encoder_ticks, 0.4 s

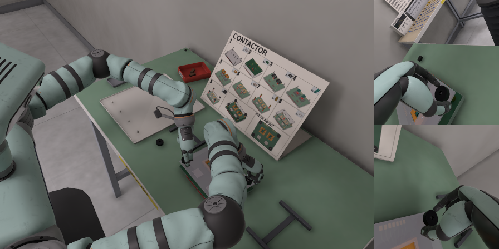R joints 103 42 -92 81 101 -108 148, 624 -150 920, 1 0 -100, 65 -76 1, 22, tips 12 15 105, 12 63 105, 6 37 58. L joints 95 45 -81 86 142 -68 -37, 502 15 919, 0 0 -100, 27 96 0, 22, tips 12 -16 104, 13 -63 105, 5 -38 57. Torso joints 197. Base. Camera 211 -488 1647, 36 61 -70, 86 -51 0
3225,2520,999,2974,3196,823,3734,22,12,15,105,12,63,105,6,37,58,3131,2564,1131,3029,3669,1275,1622,22,12,-16,104,13,-63,105,5,-38,57,197,0,0,2048

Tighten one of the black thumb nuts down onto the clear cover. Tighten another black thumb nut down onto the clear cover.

3196,2571,1035,3042,3102,901,3586,23,13,15,105,13,63,105,6,36,62,3169,2607,1068,3109,3573,1428,1758,22,12,-15,104,13,-63,105,5,-37,62,196,0,0,2048
